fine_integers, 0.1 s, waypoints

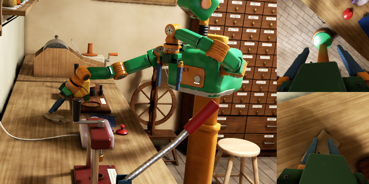R 442 -515 41, 22 -54 -81, -94 -33 -4, 30. L 278 -30 226, 0 0 -100, 0 -100 0, 80. Camera 1732 752 607, -82 -52 -25, -55 83 8
44223,-51513,4130,21978,-15861,7440,2966,27813,-3017,22579,-31405,-43,35,8000

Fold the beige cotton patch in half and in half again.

43634,-52755,4282,24940,-12020,9268,2966,27772,-2970,22587,-31413,-45,8,8000
